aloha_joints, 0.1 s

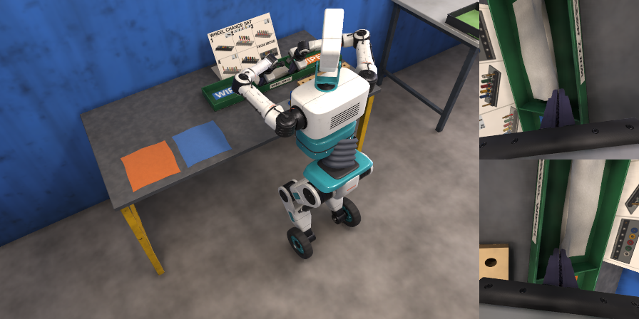R joints 99 43 -103 100 -111 70 -21, 589 -212 852, 46 -5 -88, 88 -9 47, 3. L joints 100 9 -106 79 -104 66 159, 608 -6 851, 47 -5 -88, -88 9 -47, 2. Torso joints 262. Base. Camera -910 978 2264, 58 -30 -76, -54 -84 -8
[1.749, 0.158, -1.850, 1.376, -1.808, 1.152, 2.782, 0.02, 1.731, 0.744, -1.801, 1.752, -1.931, 1.228, -0.370, 0.02, 0.262, 0.000, 0.000, 0.000]

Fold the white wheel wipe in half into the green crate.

[1.751, 0.143, -1.841, 1.346, -1.772, 1.178, 2.747, 0.00, 1.735, 0.740, -1.794, 1.735, -1.890, 1.244, -0.398, 0.00, 0.262, 0.000, 0.000, 0.000]
